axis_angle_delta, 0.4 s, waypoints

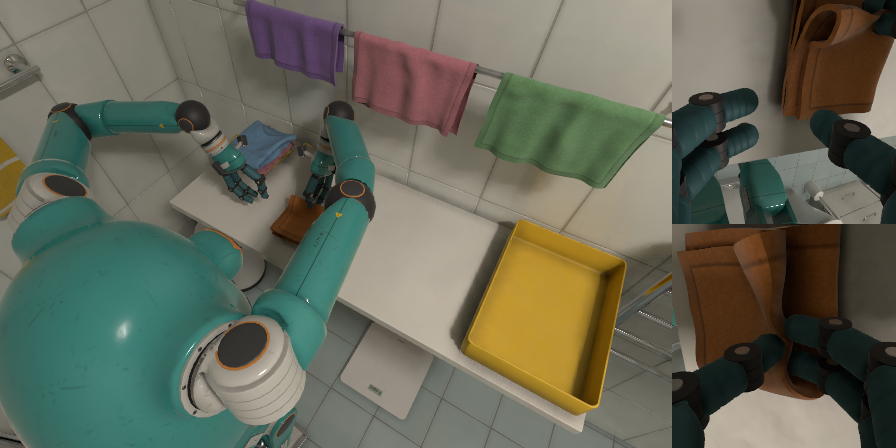R 470 35 910, -49 4 -87, 87 10 -48, 0, tips 0 -8 143, 12 8 145, -12 8 145. L 385 143 952, 11 -48 -87, 18 -85 49, 30, tips 0 24 145, 12 -23 147, -12 -23 147. Base. Camera -14 -412 1667, 48 37 -79, 58 -81 -2

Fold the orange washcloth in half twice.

right position: 0.4 0.0 -1.5; thumb: 0.0 1.0 -0.4; index: 0.0 -0.7 -0.3; middle: 0.0 -0.7 -0.3
left gripper: 3.0; thumb: 0.0 0.0 0.0; index: 0.0 0.0 0.0; middle: 0.0 0.0 0.0
